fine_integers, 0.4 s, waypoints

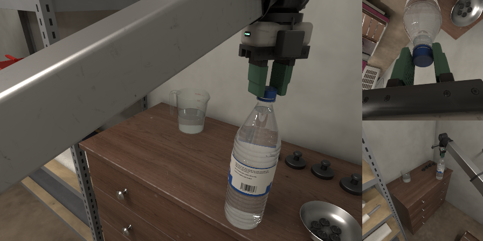R 1002 -320 318, -6 -6 -100, 74 -67 0, 30. Camera 603 -417 453, 72 50 -47, 58 -81 2
100174,-31958,31784,28391,12681,-1187,3031

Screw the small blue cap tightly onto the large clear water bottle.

100218,-31829,31888,28749,12242,-828,5431
